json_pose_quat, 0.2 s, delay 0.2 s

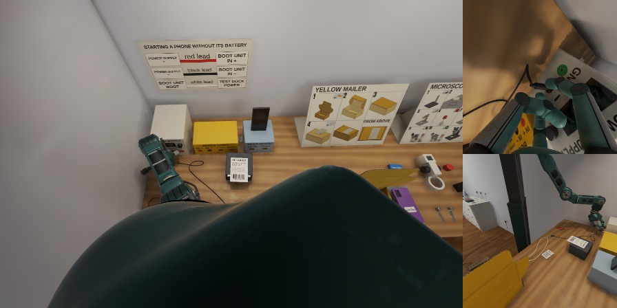R 578 -111 49, 43 -36 -82, 63 -53 57, 28, tips 0 29 103, 17 10 152, -16 9 152. Base. Head -42 62. Camera 78 -43 861, 35 -31 -88, -67 -74 0
{"arm": {"position": [0.578, -0.111, 0.049], "rotation": [0.269, 0.866, 0.403, 0.125], "gripper": 0.028, "thumb": [0.000, 0.029, 0.103], "index": [0.017, 0.010, 0.152], "middle": [-0.016, 0.009, 0.152]}, "base": [0.000, 0.000, 0.000], "head": [-0.732, 1.081]}

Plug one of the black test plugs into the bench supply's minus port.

{"arm": {"gripper": 0.031, "thumb": [0.000, 0.029, 0.107], "index": [0.018, 0.010, 0.152], "middle": [-0.019, 0.010, 0.153]}, "head": [-0.729, 1.081]}
